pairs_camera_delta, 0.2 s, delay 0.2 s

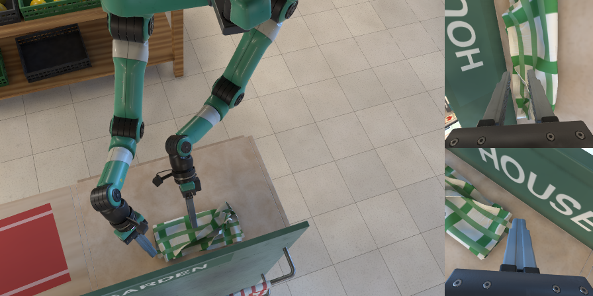R -204 301 1254, 39 71 58, -63 67 -39, 0. L -89 224 1325, 15 94 29, -24 -25 94, 28. Base. Camera 2488, 8 -45 -89

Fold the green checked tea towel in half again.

R: position x=+27 y=-16 z=+15 rotation rx=+0.1 ry=-0.6 rz=-1.2 grip=+1 | L: position x=+24 y=-17 z=-15 rotation rx=+4.4 ry=-2.0 rz=-1.3 grip=+5 | base forward=+0 left=+0 turn_left=+0.0
